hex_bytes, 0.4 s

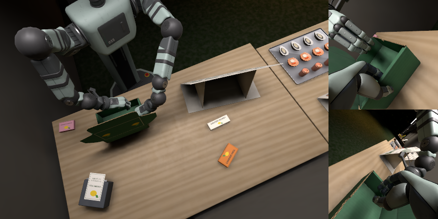R -261 831 343, 7 100 2, 95 -7 30, 16, tips 13 25 104, 18 53 105, 3 54 105, -10 54 102. L -171 896 321, -1 100 0, 97 1 26, 8, tips 12 -26 105, 17 -47 106, 4 -46 106, -11 -45 103. Base. Camera 1732, -6 93 36, 100 6 0

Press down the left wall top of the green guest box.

800800800800800800CDC8008008008008008008008008008008008008008008008008008009F07FF87B8028107527F47F37577F58017537F1800800800
